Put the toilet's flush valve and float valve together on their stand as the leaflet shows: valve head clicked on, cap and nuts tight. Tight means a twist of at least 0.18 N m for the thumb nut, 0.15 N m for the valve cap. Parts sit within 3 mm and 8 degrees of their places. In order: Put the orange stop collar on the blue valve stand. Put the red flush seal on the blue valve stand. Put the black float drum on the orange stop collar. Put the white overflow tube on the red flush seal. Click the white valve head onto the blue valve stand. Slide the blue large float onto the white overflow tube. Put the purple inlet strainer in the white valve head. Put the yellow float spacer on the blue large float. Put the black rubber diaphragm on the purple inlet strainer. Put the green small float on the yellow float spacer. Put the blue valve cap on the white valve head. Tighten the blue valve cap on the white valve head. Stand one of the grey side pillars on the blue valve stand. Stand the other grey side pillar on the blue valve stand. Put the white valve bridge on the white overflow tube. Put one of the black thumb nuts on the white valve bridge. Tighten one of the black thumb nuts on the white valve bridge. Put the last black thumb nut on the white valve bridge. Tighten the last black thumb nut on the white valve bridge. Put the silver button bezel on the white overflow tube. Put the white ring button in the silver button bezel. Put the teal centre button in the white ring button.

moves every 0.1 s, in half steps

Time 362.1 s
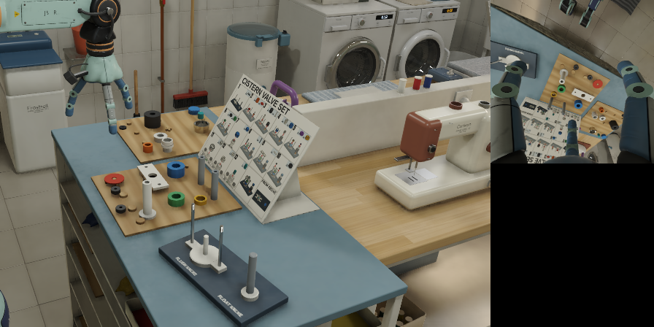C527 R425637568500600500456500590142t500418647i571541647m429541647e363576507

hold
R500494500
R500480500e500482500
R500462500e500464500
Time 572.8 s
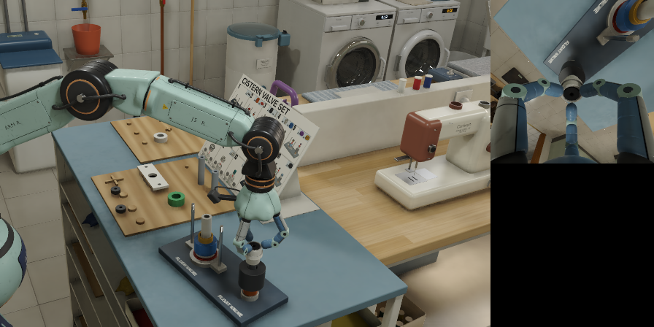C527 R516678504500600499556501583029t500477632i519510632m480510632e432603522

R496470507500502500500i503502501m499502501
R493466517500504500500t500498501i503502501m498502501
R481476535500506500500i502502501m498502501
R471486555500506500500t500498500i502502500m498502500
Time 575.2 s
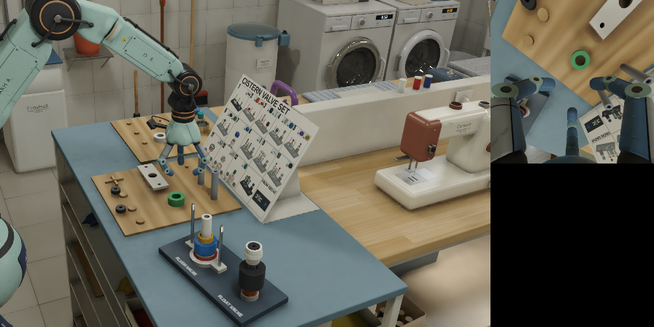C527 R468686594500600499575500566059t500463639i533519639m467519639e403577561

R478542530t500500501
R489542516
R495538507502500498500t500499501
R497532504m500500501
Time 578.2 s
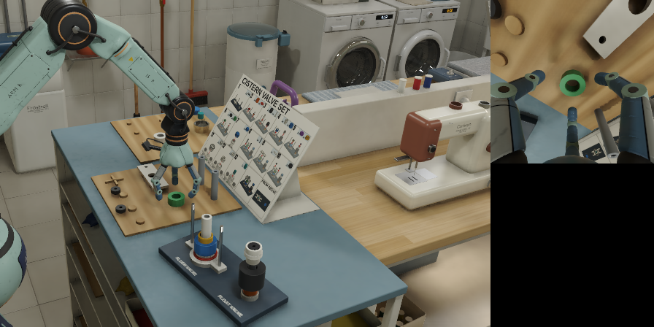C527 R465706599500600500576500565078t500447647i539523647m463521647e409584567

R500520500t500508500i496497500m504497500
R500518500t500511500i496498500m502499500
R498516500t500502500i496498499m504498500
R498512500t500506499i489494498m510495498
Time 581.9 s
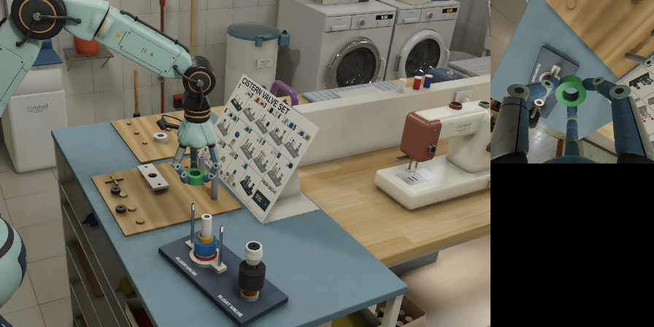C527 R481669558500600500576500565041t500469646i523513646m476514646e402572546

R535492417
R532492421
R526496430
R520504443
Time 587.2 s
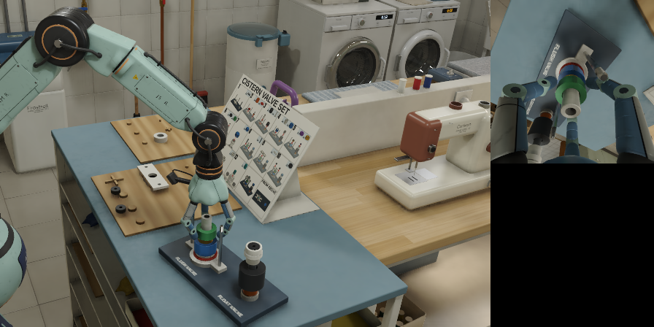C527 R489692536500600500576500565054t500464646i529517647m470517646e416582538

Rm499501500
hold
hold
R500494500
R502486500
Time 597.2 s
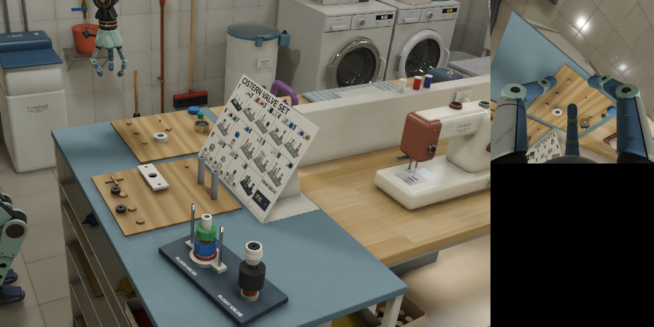C527 R394671731500600500578500563056t500464646i531518647m469518646e314576738

B524529500
B523528500
B518523500
B512515500
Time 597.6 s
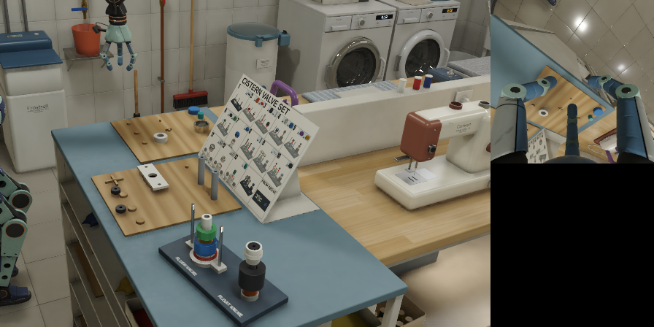C527 R399671749500600499578500563056t500464646i531518647m469518646e318576752

B506506500
B507501500
B517499500
B531500500
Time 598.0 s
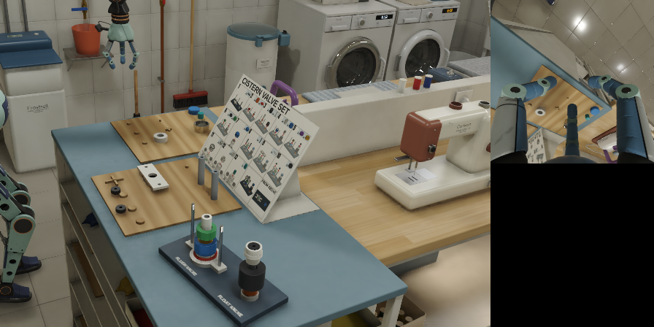C527 R401670750501600500578499563056t500464646i531518647m469518646e322576756

B544501500
B553502499
B559502499
B562502500
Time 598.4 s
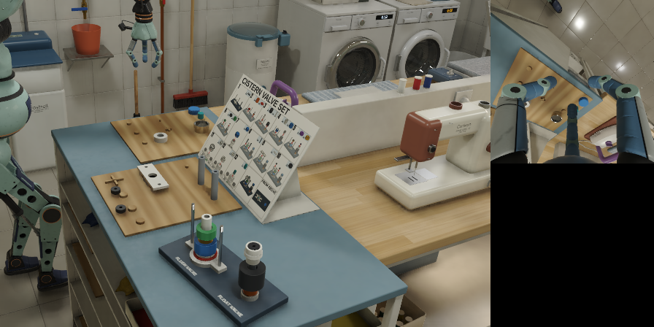C527 R422671760501600500578500563056t500464646i531518647m469518646e342576765

B560502500
B555502500
B545501499
B536501500
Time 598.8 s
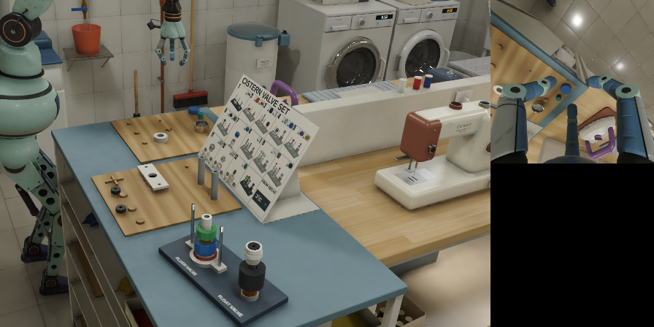C527 R445671770500600500578500562056t500464646i531518647m469518646e364576775

B522501500
B508500500
hold
hold
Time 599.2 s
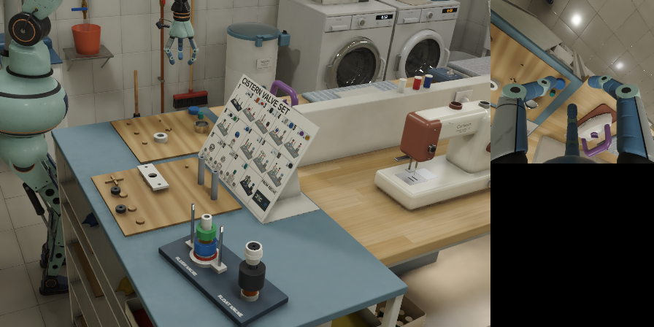C527 R450671773500600500578500562056t500464646i531518647m469518646e369576777

hold
hold
hold
hold
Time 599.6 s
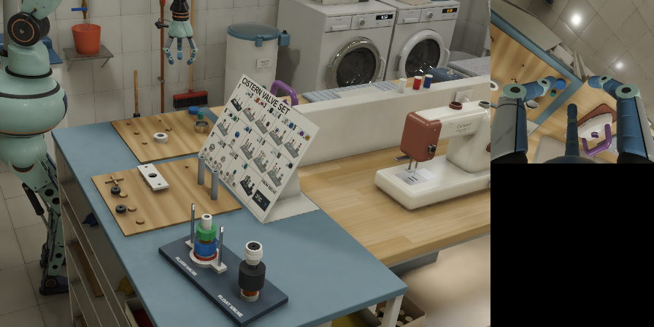C527 R450671772500600500578500562056t500464646i531518647m469518646e369576777

hold
R503504496500498500500
R508510491500494500500
R515520485500490500500
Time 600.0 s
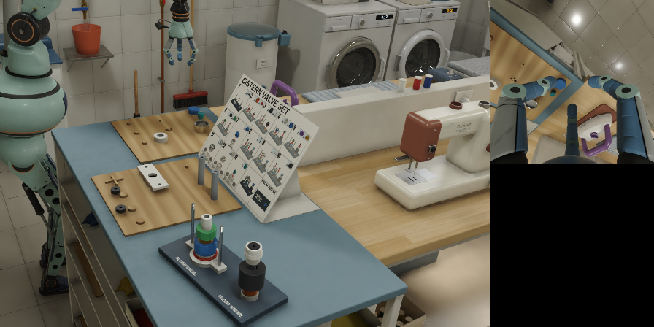C527 R450672771500600500577500564056t500464646i531518647m469518646e370577777

R521526478500486500500t500499500
R526536471500482500500
R529544465500478500500
R534552462500474500500
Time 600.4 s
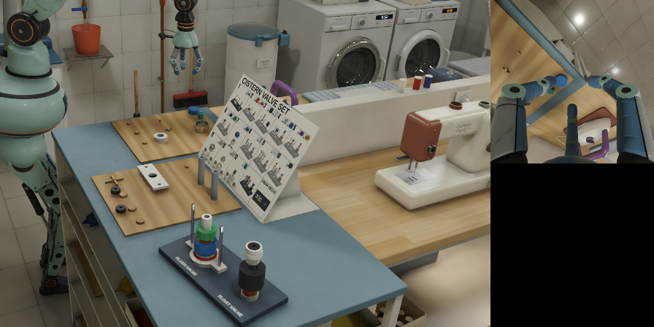C527 R455679765500600500567500574056t500463646i531518647m469518646e376582774

R536554460500472500500i501500500m499500500
R532554464500474500500
R527554467498478498500
R519548475498484498500
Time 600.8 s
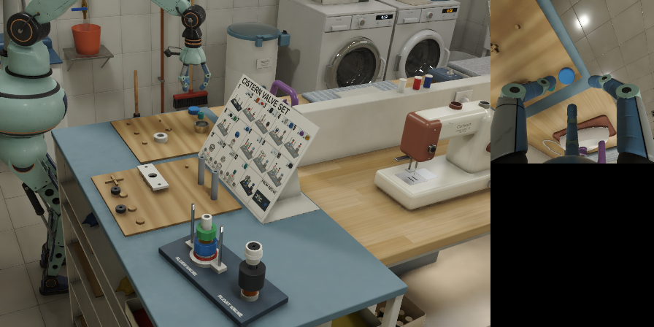C527 R462692757500600500552500585057t500463646i532518647m468518646e385592769

R511540484500490500500
R506534489500494500500
R504528493
R503516496
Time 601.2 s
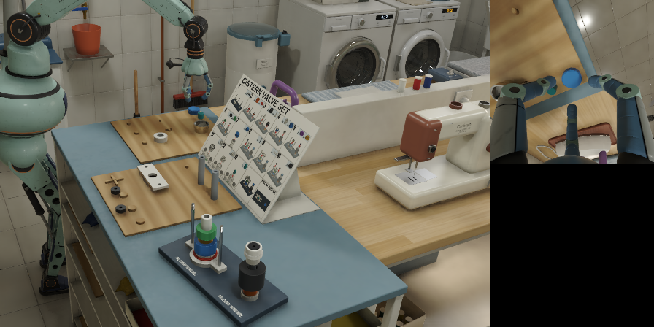C527 R464699754500600500547500588057t500463646i532518647m468518646e389597768

R502508498500498498500
hold
R500500498500500500500
hold
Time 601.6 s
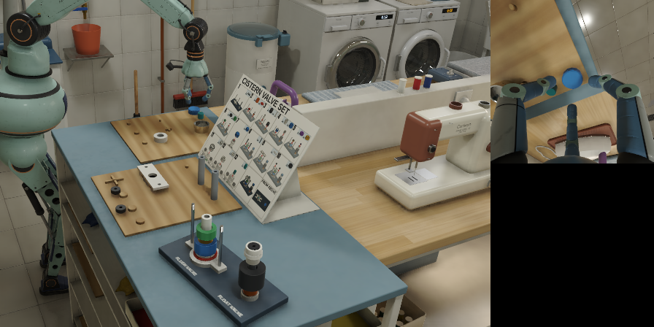C527 R465700754500600500546500589057t500463646i532518647m468518646e389597767

R500500500
hold
R500506500
R500514498i499500500m501500500
R500522500t500503500i495497499m505497499
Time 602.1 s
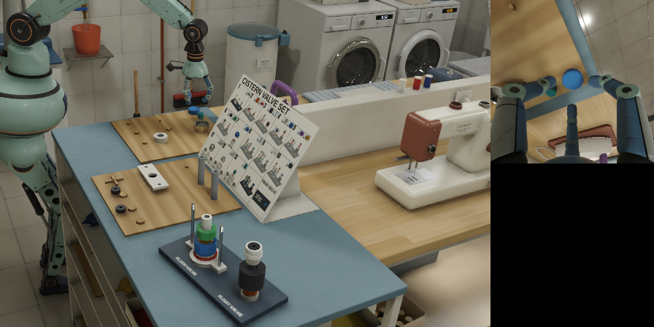C527 R465702754500600500547500589057t500463646i532518647m468518646e389598767

R498528502t500501500i499500500m501500500
R500532502i501500500m499501500
R500534500
R498530498
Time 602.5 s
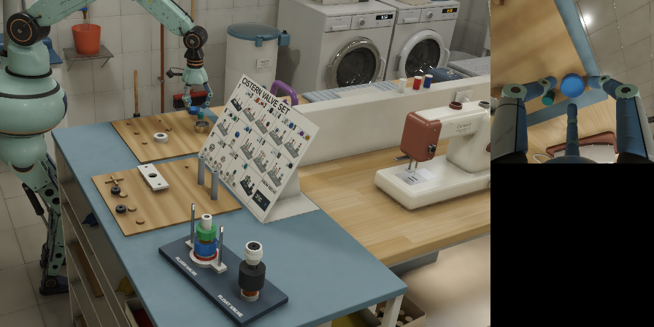C527 R464708754500600500547500589055t500465646i531518646m469518646e391601767

R498524498
R500514500
R500508500
R500504500
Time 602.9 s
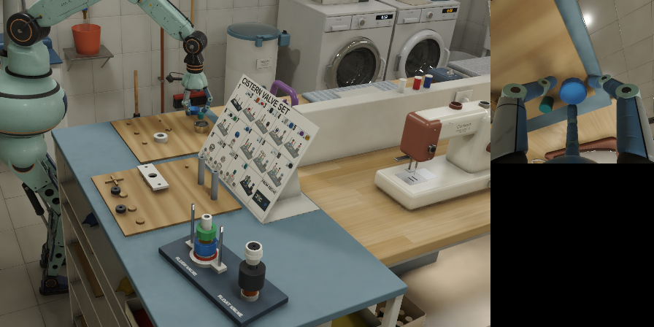C527 R464712754500600500547500589056t500464646i531518646m469518646e392603767

hold
Rt500504500i496498500m504498500
hold
Rt500504500i496498500m504498500
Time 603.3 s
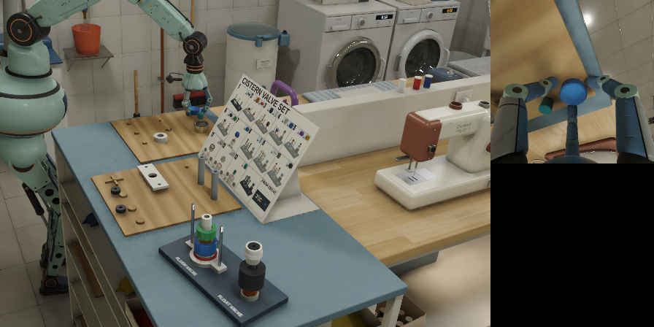C527 R464712754500600500547500589050t500467646i529517646m471517646e393603767

Rt500504500i496498500m504498500
Rt500504500i496498500m503498500
Rt500504500i496498500m504498500
Rt500504500i496498500m504498500
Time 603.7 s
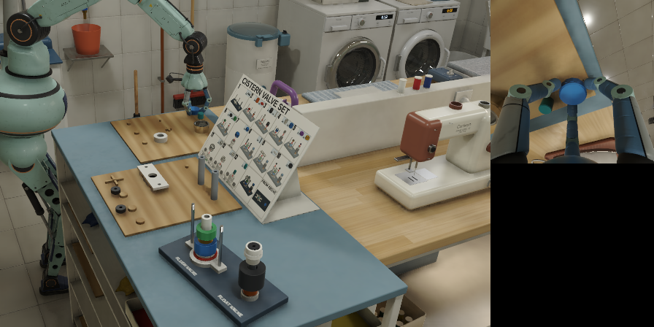C527 R464712754500600500547500589042t500472646i525515646m474515646e393603767

Rt500504500i500501500m499500500
Rt500502499i496498498m504498498
Rt500508497i487492495m513493495
Rt500514494i479487490m521488490
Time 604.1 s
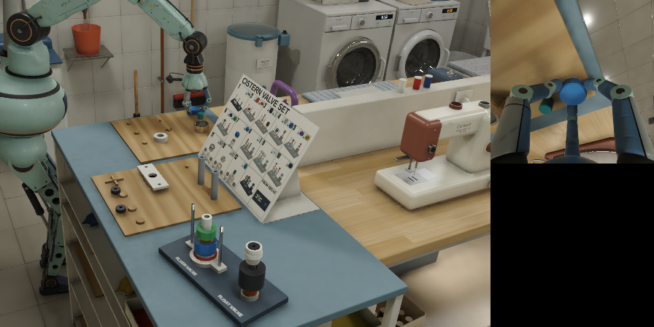C527 R464712754500600500547500589038t500474646i524513646m476514646e392603767

Rt500516493i478487489m522488489
Ri479489490m521488490
hold
hold
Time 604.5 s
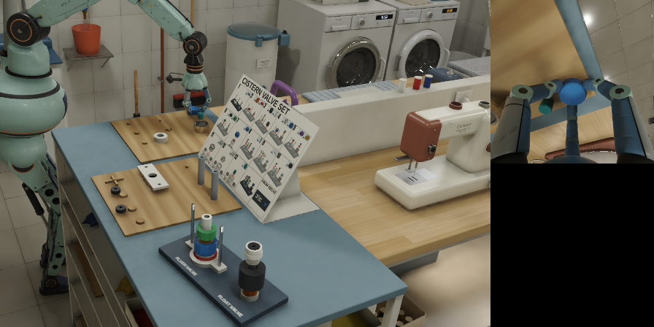C527 R464712754500600500547500589037t500474646i523513646m476513646e393603767

R500490500
R502478500
R500468498
R500460498500498500500
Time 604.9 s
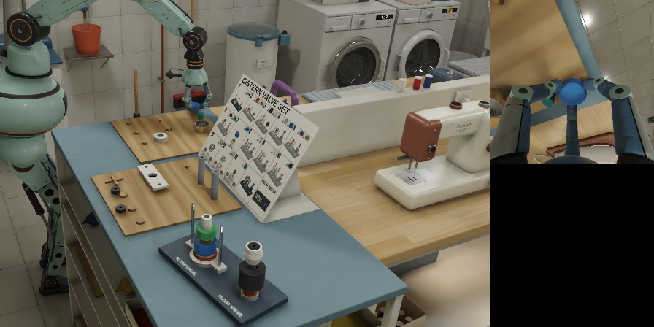C527 R464707754500600500546500589037t500474646i523513646m476513646e391601767

R500456498500490500500
R500456498500482500500
R500462500500474500500
R500468502500468502500
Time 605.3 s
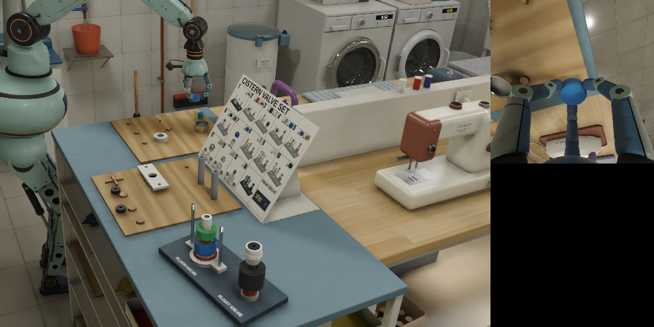C527 R464698753500600500532500595037t500474646i523513646m476513646e388597767

R499470504500464500500
R497472504500464500500
R496474501500466500500
R500474500500466500500
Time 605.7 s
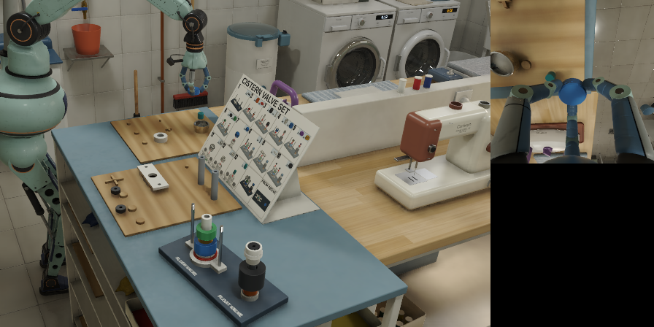C527 R464693754500600500509500600037t500474646i523513646m476513646e386594768

R500474500500466500500
R500474502500466500500
R500474502500466500500
R500474500500466502500
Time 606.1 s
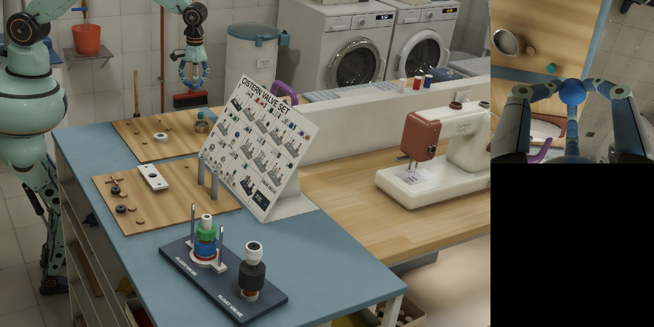C527 R464686754500600500479500598037t500474646i523513646m476513646e385592768

R500472498500466500500
R500470500500466500500
R498470502500466500500
R500472502500466500500
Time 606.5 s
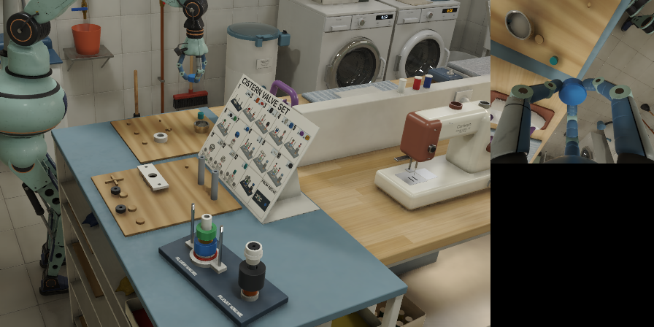C527 R464680754500600500454500589037t500474646i523513646m476513646e383590768

R500472502500466500500
R500472502500466500500
R500470502500466500500
R500472502500466500500m521489491
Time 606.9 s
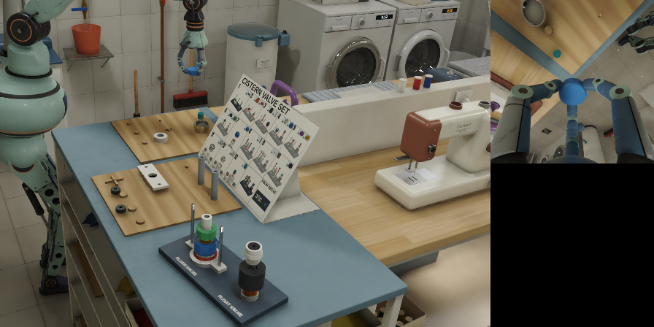C527 R464673754501600500433500574037t500474646i523513646m476513646e381588769

R500476502500468500500
R500478500500472500500
R500480500500476500500
R500484500500482500500
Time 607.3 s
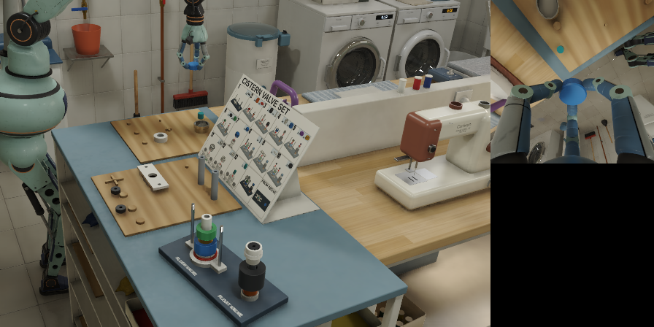C527 R464669754501600500419501559037t500475646i523513646m476514646e380586769

R500490500500486502500
R500494500500488502500
R500496500500492500500
R500496500
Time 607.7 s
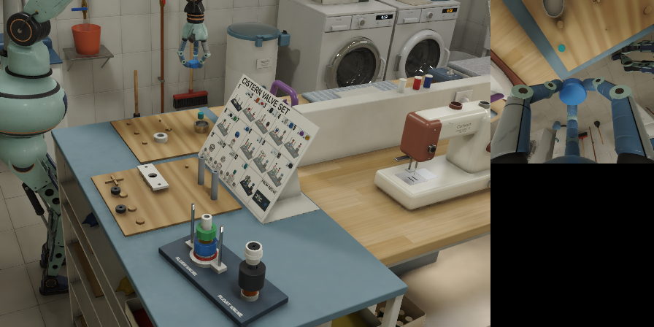C527 R464667754500600500415500553037t500475646i523513646m476514646e380586769

hold
hold
B499500500
B493499500
B481498500
